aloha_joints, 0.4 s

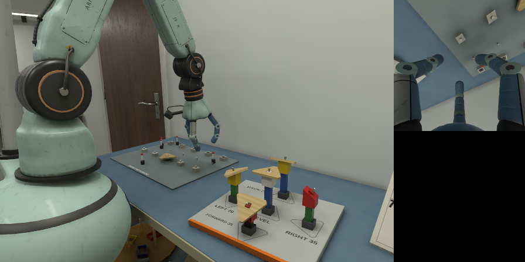R joints 0 19 130 4 17 -30, 412 4 116, 18 2 -98, 88 44 17, 63, tips 0 -39 147, 34 20 146, -34 20 147. Torso joints 322. Base. Camera -153 -591 348, 66 72 -23, 73 -68 -4
[0.004, 0.324, 2.265, 0.073, 0.304, -0.529, 0.44, 0.000, -0.039, 0.147, 0.034, 0.020, 0.146, -0.034, 0.020, 0.147, 0.322, 0.000, 0.000, 0.000]

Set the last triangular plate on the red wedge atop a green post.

[-0.273, 0.423, 2.171, -0.059, 0.419, -0.509, 0.44, 0.000, -0.040, 0.146, 0.034, 0.020, 0.147, -0.034, 0.020, 0.147, 0.322, 0.000, 0.000, 0.000]
